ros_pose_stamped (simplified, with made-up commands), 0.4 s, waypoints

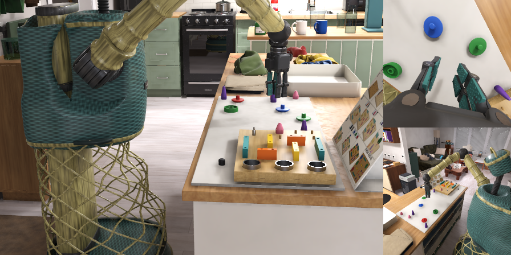R 711 -13 115, -1 -1 -100, 55 -84 0, 40. Base. Camera 577 -1916 562, -10 95 -30, 100 10 -2
pose: {position: {x: 0.7110, y: -0.0128, z: 0.1149}, orientation: {x: 0.959, y: 0.285, z: -0.004, w: 0.002}}
gripper: {position: 0.0402}
base: {forward: 0.0000, left: 0.0000, turn_left: 0.000}

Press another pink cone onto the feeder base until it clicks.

pose: {position: {x: 0.7113, y: 0.1444, z: 0.1176}, orientation: {x: 0.897, y: 0.443, z: -0.001, w: 0.000}}
base: {forward: 0.0001, left: 0.0001, turn_left: 0.000}
